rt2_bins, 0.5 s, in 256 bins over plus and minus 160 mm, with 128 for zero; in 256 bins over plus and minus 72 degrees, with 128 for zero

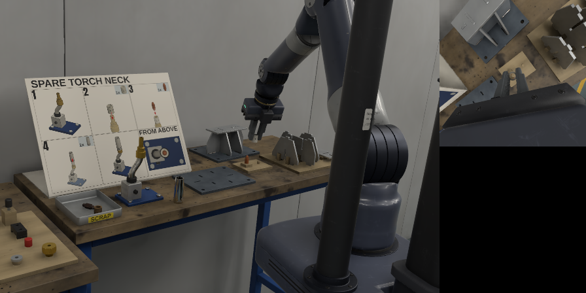R 639 -88 104, 38 -5 -92, -14 -99 0, 16. Base. Camera -654 675 513, 86 -43 -29, -43 -90 8

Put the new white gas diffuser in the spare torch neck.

0 98 214 181 128 130 150 230 128 128 128
